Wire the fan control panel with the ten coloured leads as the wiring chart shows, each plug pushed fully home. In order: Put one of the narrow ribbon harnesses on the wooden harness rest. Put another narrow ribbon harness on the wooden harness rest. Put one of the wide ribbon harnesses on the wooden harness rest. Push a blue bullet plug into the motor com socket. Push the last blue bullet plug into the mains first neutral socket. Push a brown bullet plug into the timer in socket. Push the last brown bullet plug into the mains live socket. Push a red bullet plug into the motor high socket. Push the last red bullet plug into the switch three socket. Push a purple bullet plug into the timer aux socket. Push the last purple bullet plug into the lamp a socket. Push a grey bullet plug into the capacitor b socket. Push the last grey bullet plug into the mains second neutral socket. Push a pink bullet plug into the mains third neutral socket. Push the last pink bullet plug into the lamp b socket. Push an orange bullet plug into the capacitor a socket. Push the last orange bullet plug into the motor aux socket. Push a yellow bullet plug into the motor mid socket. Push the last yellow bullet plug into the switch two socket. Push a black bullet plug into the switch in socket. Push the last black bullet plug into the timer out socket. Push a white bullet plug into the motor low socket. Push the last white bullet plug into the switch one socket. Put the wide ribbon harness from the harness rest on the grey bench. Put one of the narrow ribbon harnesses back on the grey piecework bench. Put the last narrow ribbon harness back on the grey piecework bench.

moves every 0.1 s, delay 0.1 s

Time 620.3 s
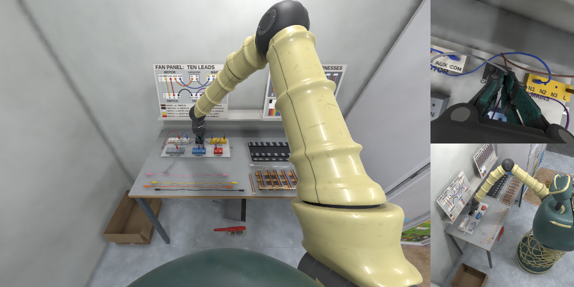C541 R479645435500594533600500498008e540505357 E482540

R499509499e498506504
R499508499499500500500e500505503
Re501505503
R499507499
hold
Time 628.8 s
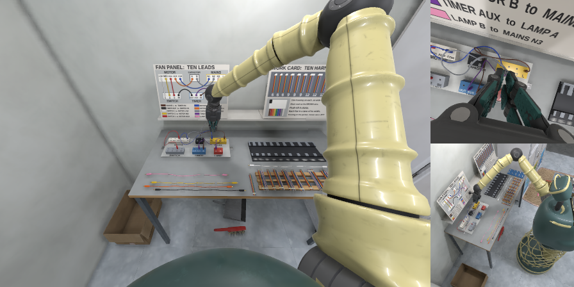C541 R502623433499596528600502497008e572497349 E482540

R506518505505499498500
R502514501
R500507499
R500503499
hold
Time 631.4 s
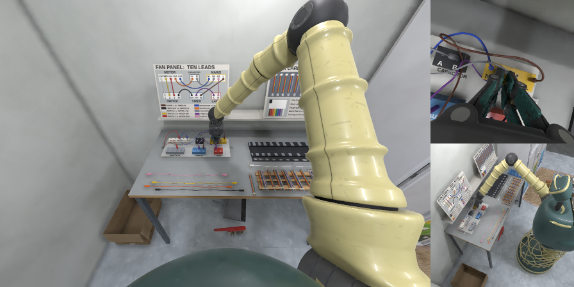C541 R504645434500594533600500499009e560503355 E482540

hold
R499499500
hold
hold
hold
hold
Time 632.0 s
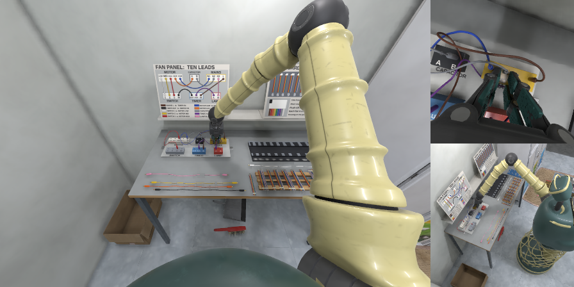C541 R504646434500595532600500498017e561504356 E482540

R499493497
R499485494e506491493
R499474490e511484488
R499464488e514479483
R499455489e517477479
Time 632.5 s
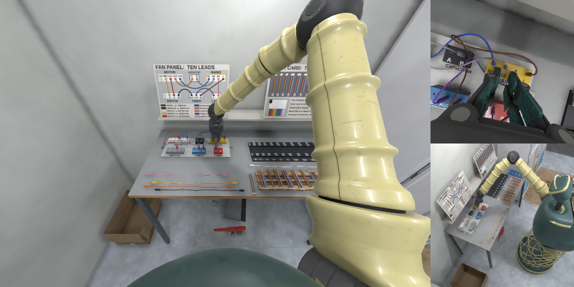C541 R503638431500595532600500499017e563500353 E482540

R499452488e520478478
R497449488499501501500e521479478
R492451485497503502500e520483480
R482465482493506505500e517494490
R471482479489510509500e512505502
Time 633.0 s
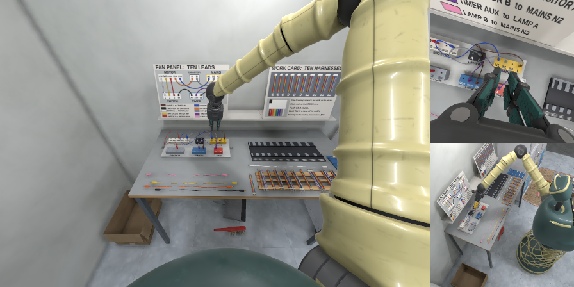C541 R501611424499595530600503495017e573488341 E482540

R462499476485513513500
R456510473482515516500
R453513472481517518500e507528522
R452513472480518518500e508531524
R453514473480517518500e508532524
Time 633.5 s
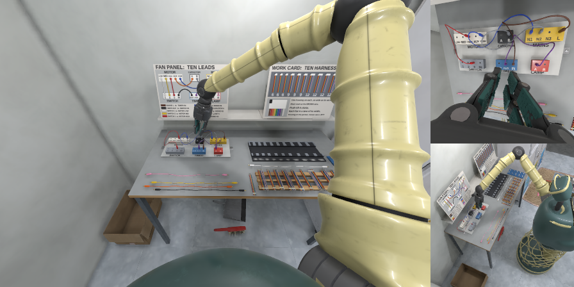C541 R476613408474596502589525461017e578498349 E482540

R452514472480517518523e508534523
R452514472480518519500e508537523
R452514473481518519500e508540523
R453515473481518519500
R454516473480517519500
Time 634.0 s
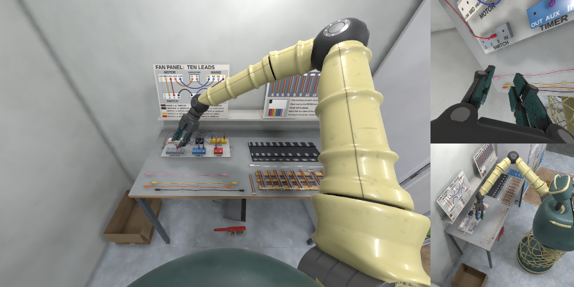C541 R452620395445582485564530429040e579512358 E482540

R455517473480517519500
R456517473481518519500
R458517476482517518500
R461517478483515516500e502567520
R467518482485513514500e500565516
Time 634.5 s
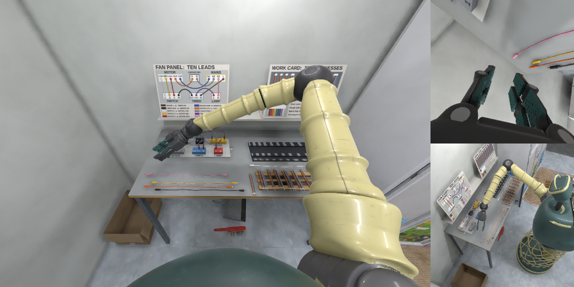C541 R426629381415551484527515405040e581546372 E482540

R474519484488511512500e502566512
R478520485490510510500e506569508
R483520489492509508500e505567505
R488520492494506506500e505558502
R493515496497504504500e504541499
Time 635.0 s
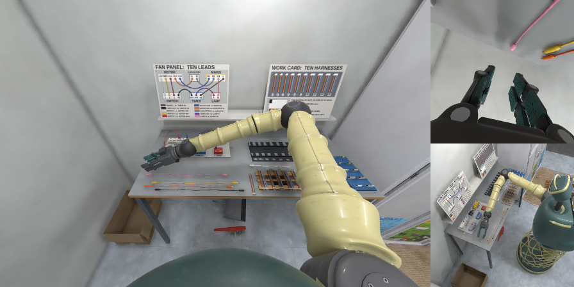C541 R415639374406534491510501400040e581576376 E482540

R497512497498502502500e503525499
Re502510499
R500504499
hold
hold
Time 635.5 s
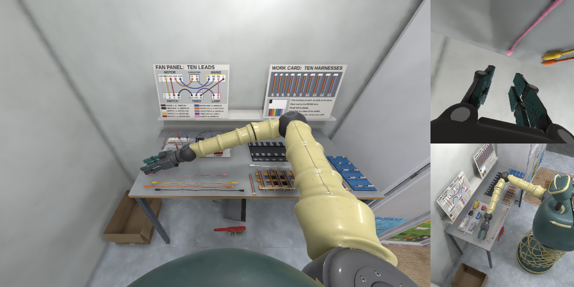C541 R414642374406533492508499400040e582583375 E482540

R500500500500500500480
R499503500
R499507500
R498514500501500501500
R498519500
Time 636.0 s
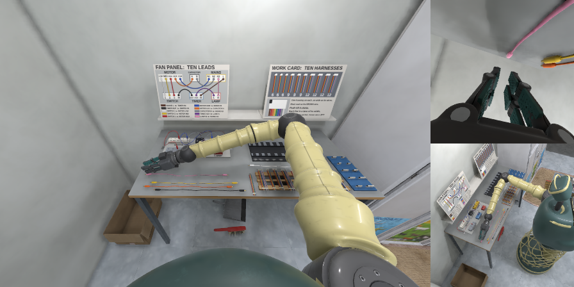C541 R414645374406532492508500400020e582586375 E482540

R499518500
R500514499
R500509499
R500504500
hold
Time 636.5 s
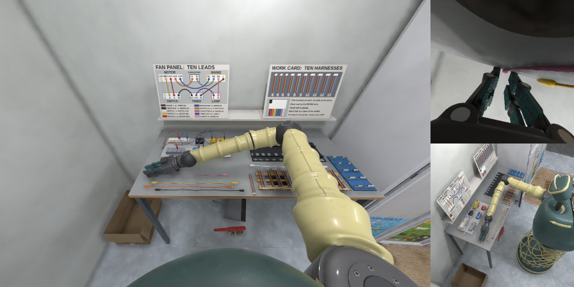C541 R414652374405532492508500400020e581593375 E482540

R500500500500499500480
hold
hold
hold
hold
